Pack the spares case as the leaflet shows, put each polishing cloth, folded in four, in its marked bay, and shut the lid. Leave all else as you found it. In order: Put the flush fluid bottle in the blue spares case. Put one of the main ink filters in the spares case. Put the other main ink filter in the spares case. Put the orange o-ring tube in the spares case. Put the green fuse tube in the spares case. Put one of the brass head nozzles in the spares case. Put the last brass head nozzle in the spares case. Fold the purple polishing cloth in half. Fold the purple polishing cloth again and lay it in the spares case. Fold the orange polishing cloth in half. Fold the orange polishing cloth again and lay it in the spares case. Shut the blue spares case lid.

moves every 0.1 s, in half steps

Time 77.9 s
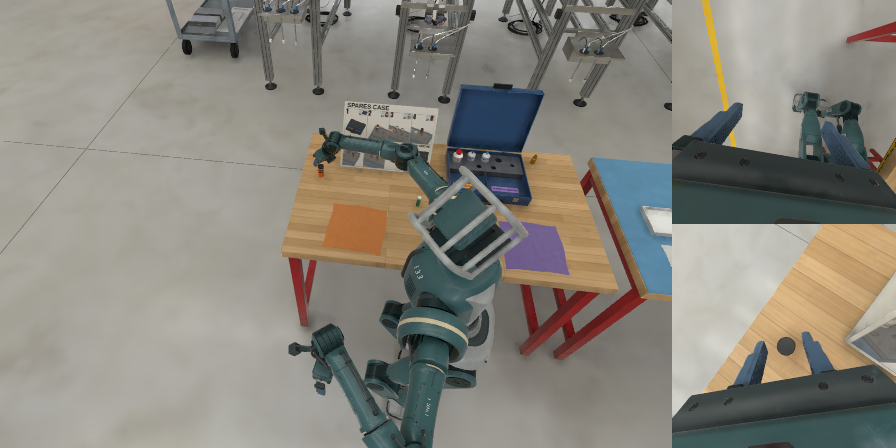C552 R477798579467586539577501563049e564741523 L488764333500600499533501594110e532723272

R502504501
hold
hold
hold
R500514500
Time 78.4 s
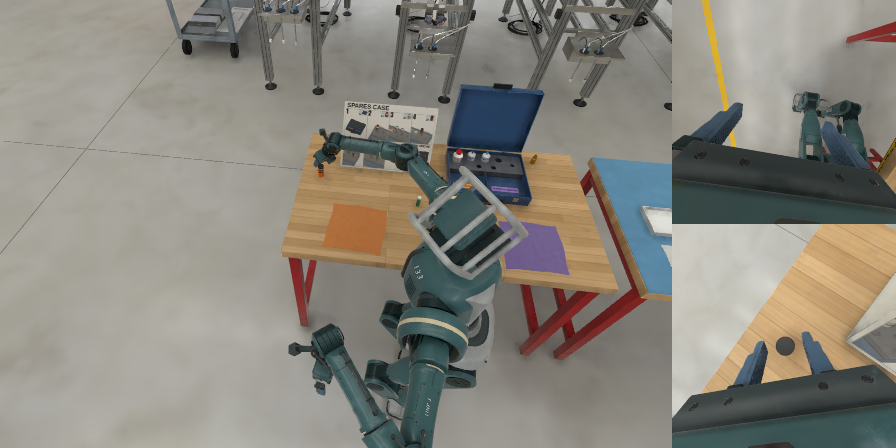C552 R478799579467586539577501563049e564741523 L488764333500600499533501594110e532723272

R499528502
R499538502
R500538500
R500530500
R500522500
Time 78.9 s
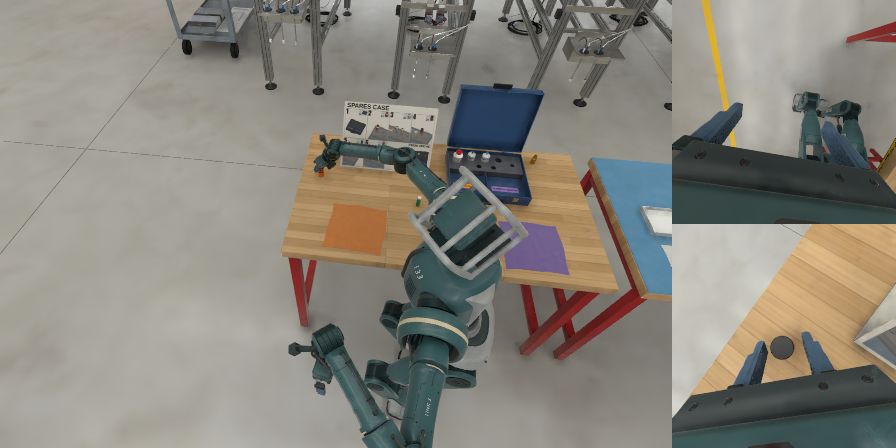C552 R478807579467586539577501563049e563745523 L488764334500600499533501594110e532723272

R500512500
hold
hold
R500500500500500500494
hold
hold
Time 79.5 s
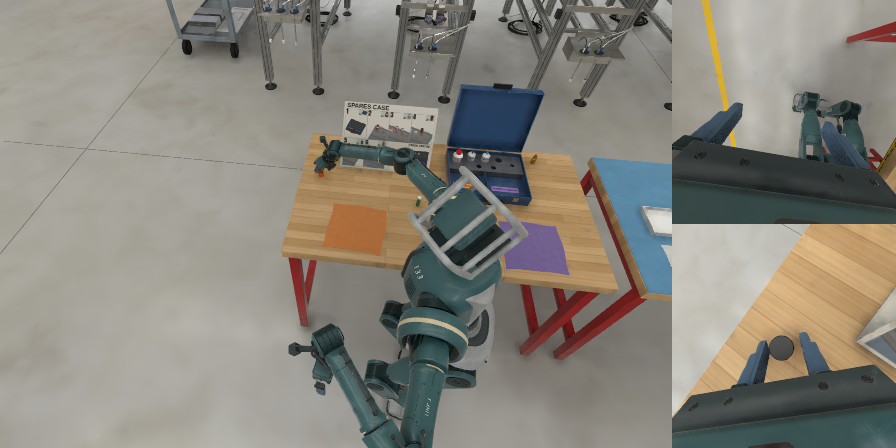C552 R478809579467586539577501563043e562746523 L488764334500600499533501594110e532723272

R500500500500500500494
hold
R500500500500500500494
hold
R500500500500500500494
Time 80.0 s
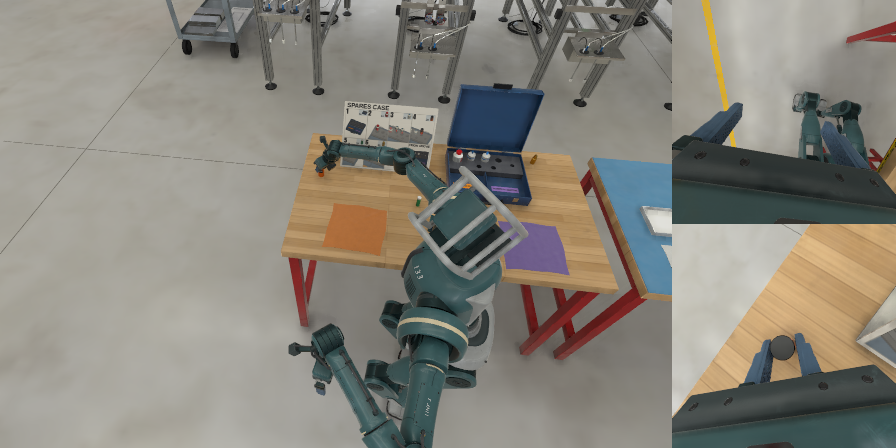C552 R478809579467586539577501563029e562746523 L488764333500600499533501594110e532723272

hold
R500500500500500500494
hold
R500500500500500500494
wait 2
R501486498
R501468496
R504448495
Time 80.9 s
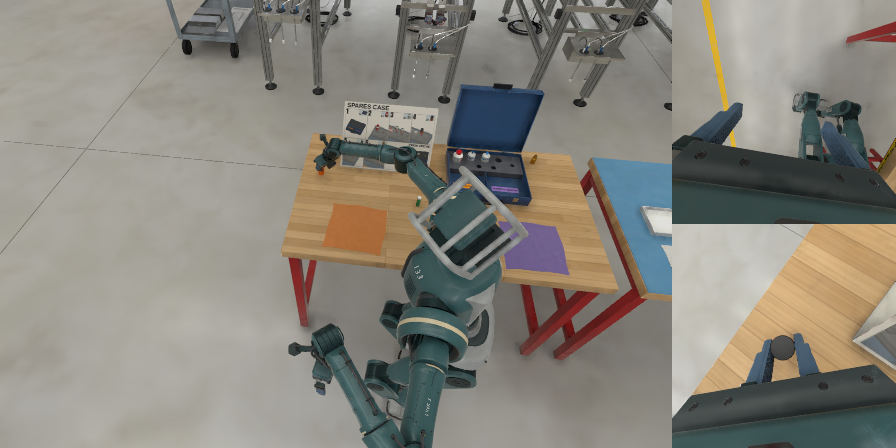C552 R478806578467586539577501563028e563745523 L488764334500600499533501594110e532723272

R506436494
R512424489e526462511
R524418485500502500500e538458513
R547428476500506500500
R570450470498512499500
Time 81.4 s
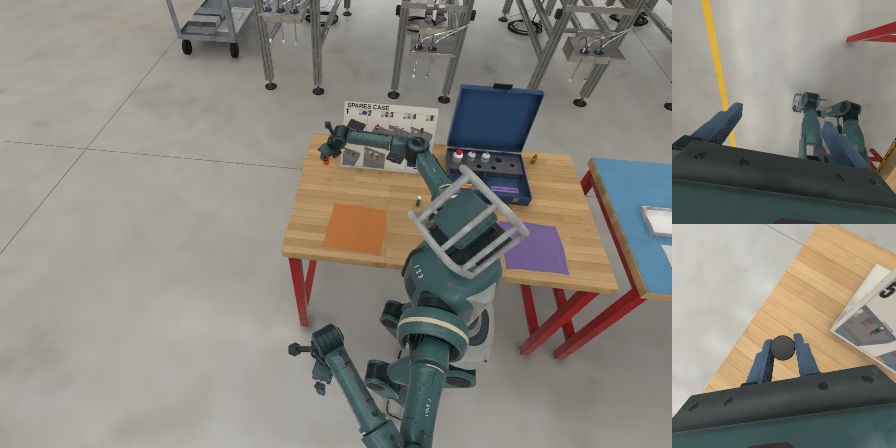C552 R486785574468586540579501561028e573736527 L488764333500600499533501594110e531723272

R584470466498514499500
R590486462500514500500
R592492463500514500500
R593494465498516499500
R596494468498516499500
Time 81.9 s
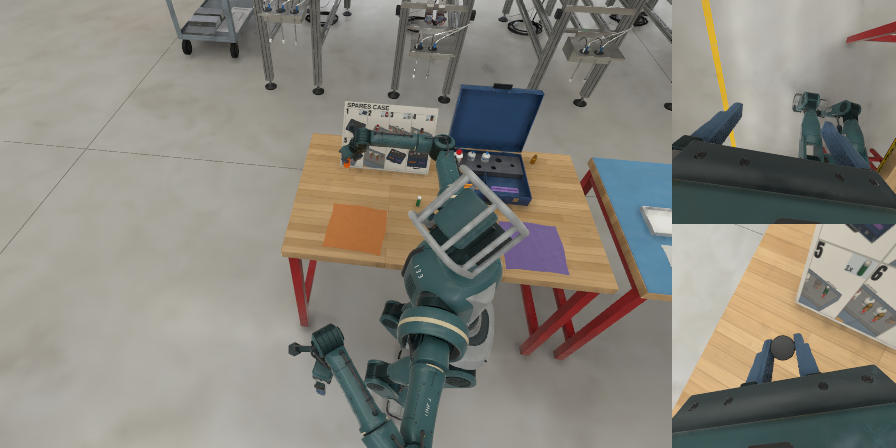C552 R510781565473586544587502550028e597736529 L488764333500600499533501594110e531723272

R597496471499516497500
R598496475499516497500
R598498482498518499500
R600498487500518500500e581520476
R603500492500520500500e578524471
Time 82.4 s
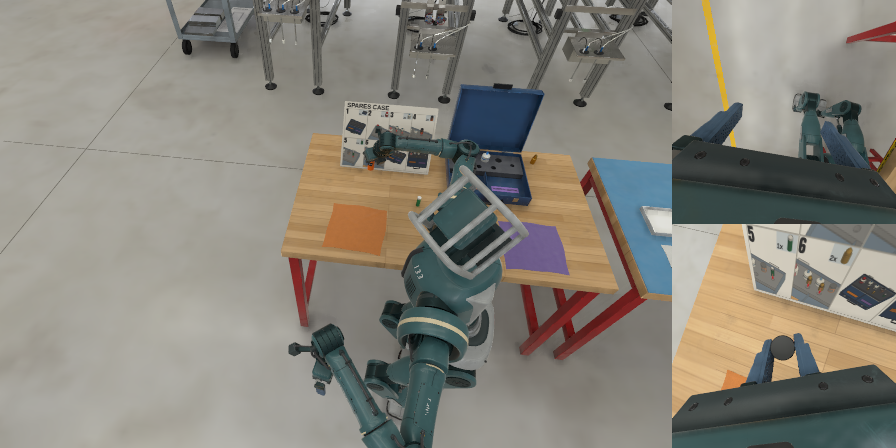C552 R534780560480586547593501537028e620740525 L488764333500600499533501594110e532723272

R601500496498520499500e576522465
R601498498498518499500e573520462
R601500498501518498500e570522457
R603502498501520498500
R601502498498520499500
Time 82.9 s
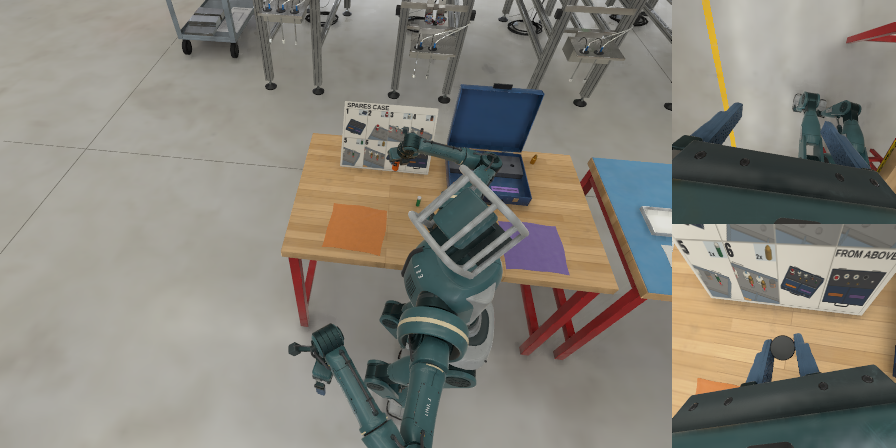C552 R564780559489586550598501518028e640746515 L488764333500600499533501594110e532723272

R603502498498520499500
R601500498500518500500e559520440
R601500498501518498500e554522438
R601498498501518498500e550520437
R599498497500520500500e544514435
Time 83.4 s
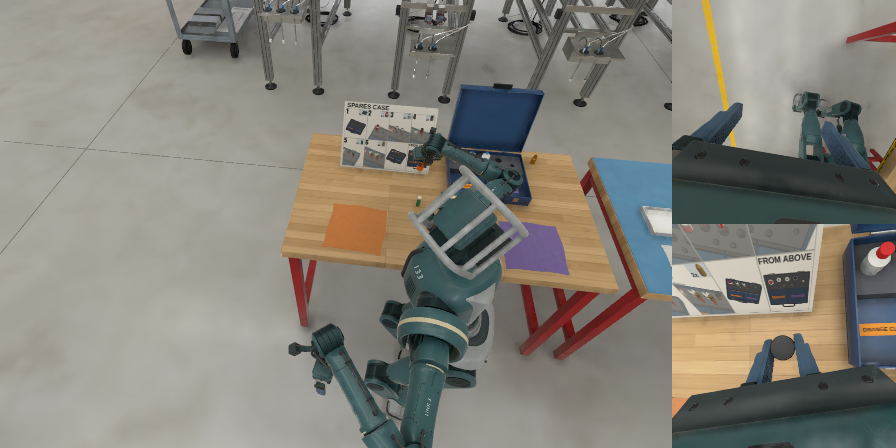C552 R591780559498586551600501502028e655751498 L488764334500600499533501594110e532723272

R599498495500520500500e541514434
R599498497500520500500e536510434
R601500498500520500500e531510437
R599498497500518500500e526508439
R577500498501514498500e519508454
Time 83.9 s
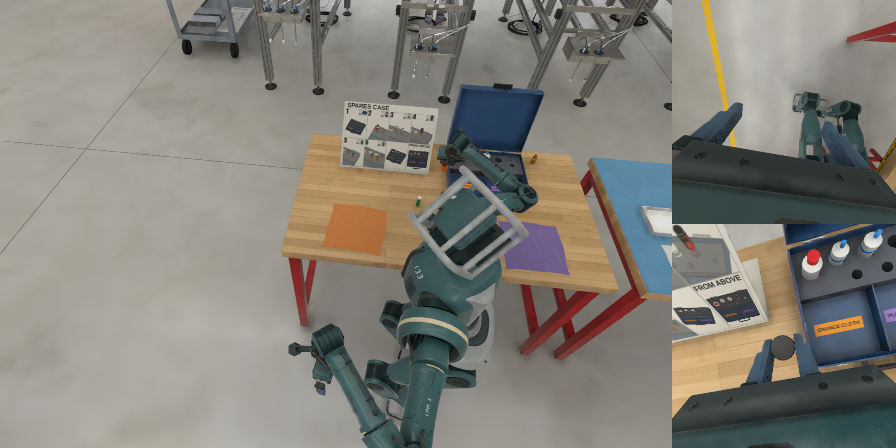C552 R616780558506586551599502486028e665754481 L488764334500600499533501594110e532723272

R556500499499510497500e508510471
R544500503501508498500e488556492
R544498503500508500500e459612509
R551500505500510500500e432638523
R571500510500514500500e429612528
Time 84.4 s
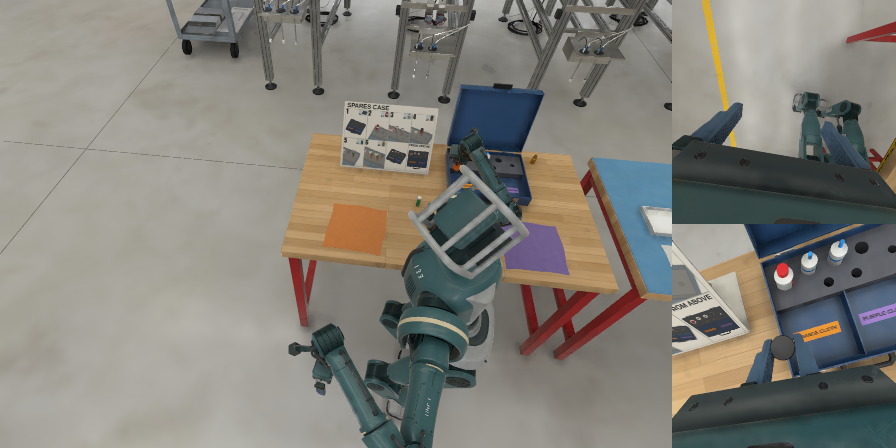C552 R630779559510586550597501478028e658774479 L488763333500600499533501594110e532723272

R589504519498518499500e451564519
R594504527498518499500e484516509
R593502537501514498500e504488506
R590502547501512498500e511480512
R585502554501512498500
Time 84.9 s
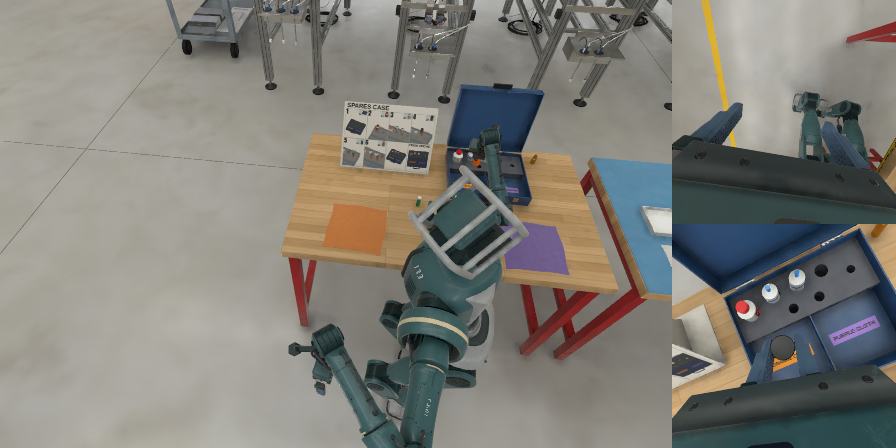C552 R656781568517587547593501463028e653780483 L488764333500600499533501594110e532723272

R584500557503512499500
R586500558503512499500
R586502558503512499500
R583502559501512496500
R584502557501512496500
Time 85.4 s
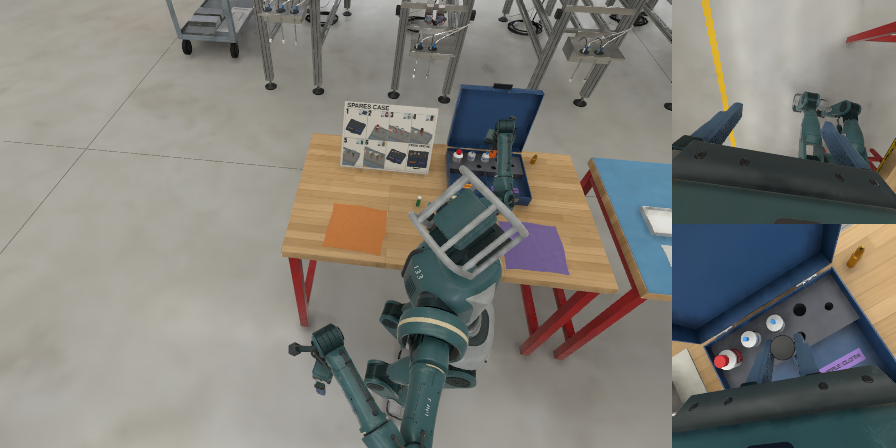C552 R678782583522587544589501454028e654770491 L488764334500600499533501594110e532723272

R580504556503512499500
R573514551503512499500
R557528542501510496500
R536542525
R515550512
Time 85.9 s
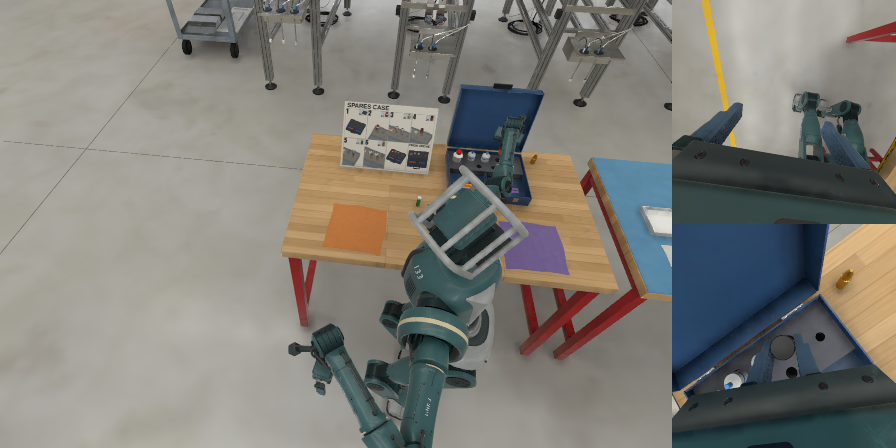C552 R693789592526587543585501447028e651761501 L488764334500600499533501594110e532724272

R505548504
R502540501
R500528500
R500518500
R500510500
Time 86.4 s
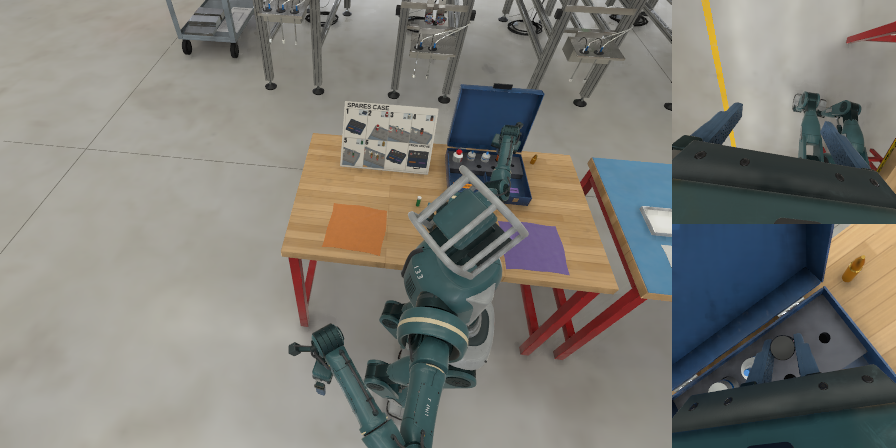C552 R693798593526586543585501447028e650765500 L488764334500600499533501594110e532723272

hold
hold
R500500500
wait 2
R501500503
R501502504
R501502504
R499504502
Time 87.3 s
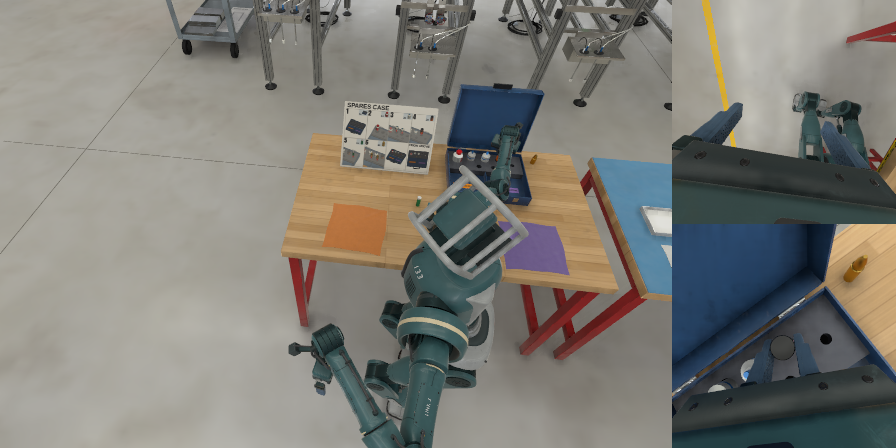C552 R693799594526586543585501447028e649765501 L488764334500600499533501594110e532723272

R500504500
R500506500
R500508500
R500510500
R500512500
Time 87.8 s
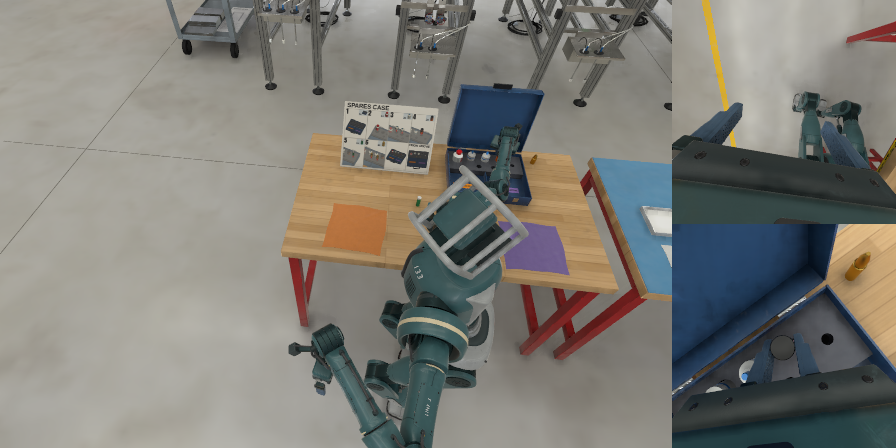C552 R693801594526586543585501447028e649765500 L488764333500600499533501594110e532723272

R500514500
R500516500
R501518498
R501516498
R500514500
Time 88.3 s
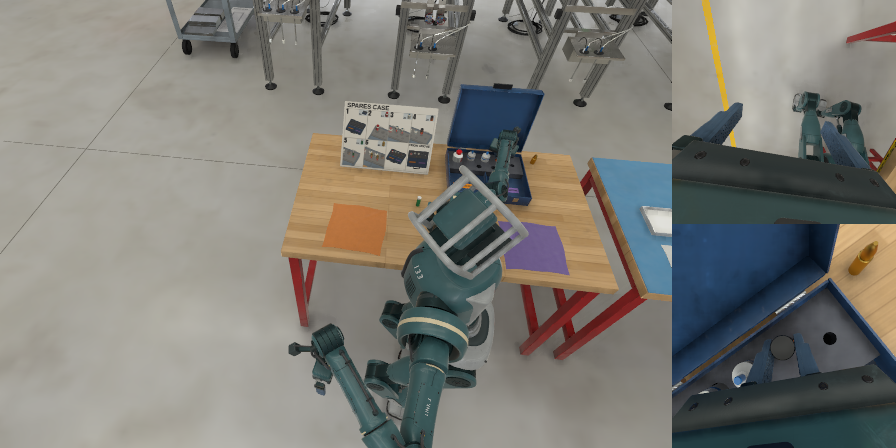C552 R693805593526586543585501447028e649767500 L488764334500600499533501594110e532723272

hold
hold
R500500500
hold
R500500500500500500515
R500500500500500500508
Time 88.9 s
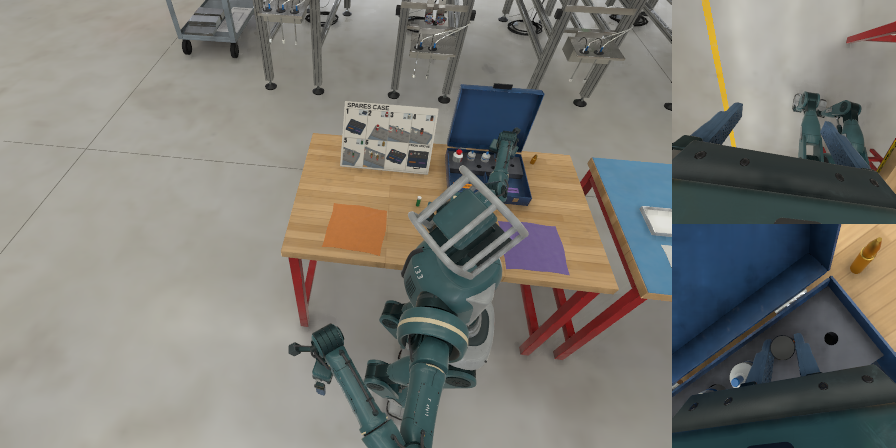C552 R693806594526586543585501447033e648767500 L488764333500600499533501594110e532723272

hold
hold
hold
hold
R499486497
R499470496
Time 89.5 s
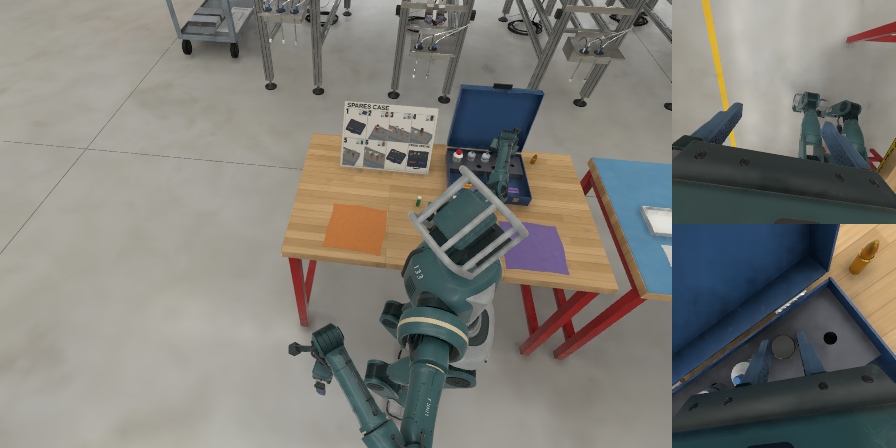C552 R693805593526586543585501447036e649767500 L488764334500600499533501594110e532723272

R496454492
R493442491
R479434482499498502500
R463432472499496502500
R444452461497492501500
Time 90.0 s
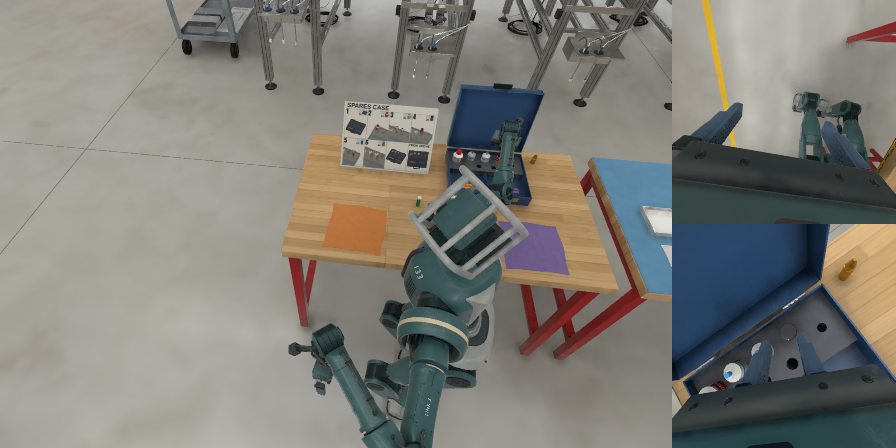C552 R687788588525586544586501449036e652766497 L488764333500600499533501594110e532723272

R427474455493488502500
R420490450492486504500
R416494451492484504500e499536472
R414496450492484504500e496534475
R414496450492484504500e495530479
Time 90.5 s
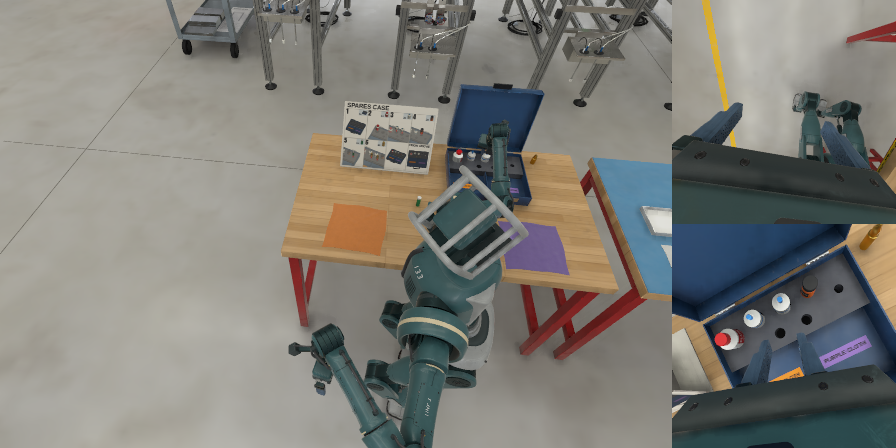C552 R668785576519589542592500460036e653774488 L488764333500600499533501594110e532723272

R416498449494486504500
R416498451494486504500
R416498451492484506500e504508482
R414498450492484504500e519488475
R414500448492484504500e532470469
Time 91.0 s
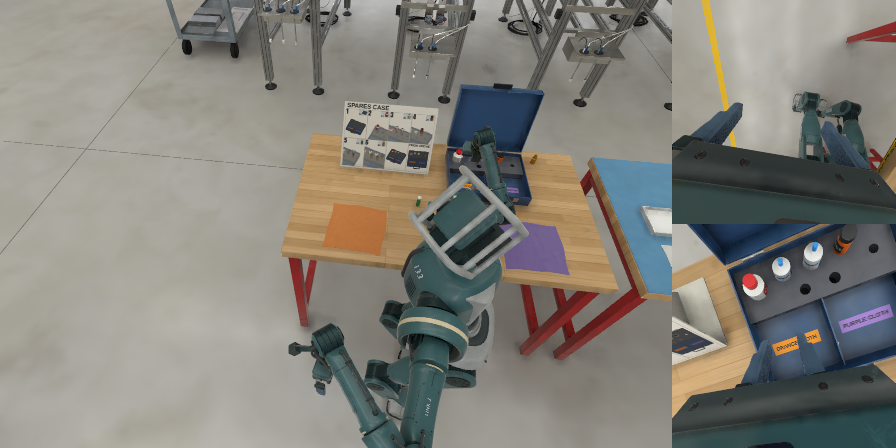C552 R643784562510591539596500474036e655778483 L488764334500600499533501594110e532723272

R414504448492482504500e523478478
R413508452492480504500e504500495
R414510455493480502500e500500500
R412508454493480502500e514474496
R413510452493480502500e527448497
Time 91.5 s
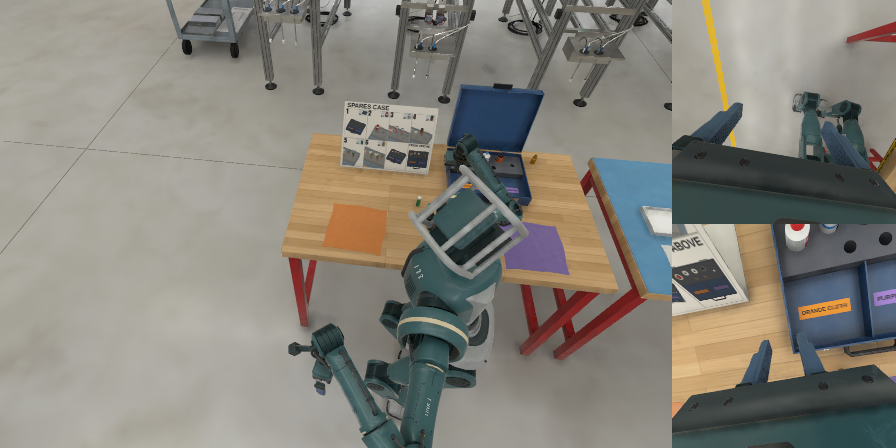C552 R620786549503594535600500491036e658773479 L488764333500600499533501594110e532723272

R412512454493478502500e528436504
R412512456493478502500e523428512
R412512454493478502500e516422521
R415514453493480502500e504436531
R420514457493480502500
